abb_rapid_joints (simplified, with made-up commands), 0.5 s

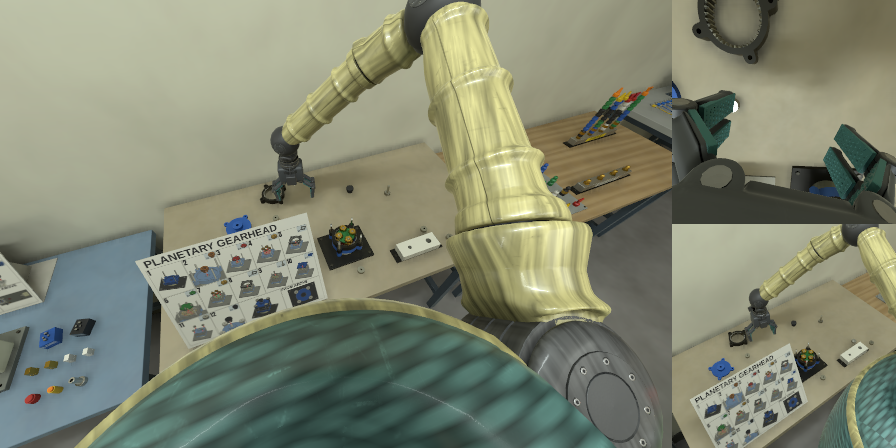R joints 113 19 34 94 -63 -45 66, 777 -123 103, -1 0 -100, -24 -97 0, 111. Torso joints 802. Base. Head -21 53. Camera 119 -27 792, 55 -22 -80, -37 -93 0
MoveAbsJ [113.1,19.5,33.9,94.3,-62.6,-44.6,65.8], v10, fine, tool0;
g_MoveTo 111.3;
Set_torso [802.1];
Set_base [0.0,0.0,0.0];
Set_head [-21.5,53.4];

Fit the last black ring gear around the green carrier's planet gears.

MoveAbsJ [103.3,11.8,38.2,74.3,-57.3,-49.6,65.6], v300, fine, tool0;
